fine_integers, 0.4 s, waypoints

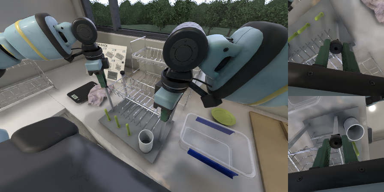R 376 56 1090, 0 0 -100, -99 15 0, 24. L 423 377 1086, 0 0 -100, 82 57 0, 24. Base. Head 26 43. Camera 171 37 1353, 65 33 -68, 45 -90 0
37622,5593,108997,-20418,23843,-3,2420,42297,37679,108628,-14517,-27850,38,2427,0,0,0,4620,7516

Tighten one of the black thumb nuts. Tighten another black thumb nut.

37604,5577,109027,-17780,25870,0,0,42222,37676,108628,-17258,-26234,40,0,0,-42,1,4724,7516
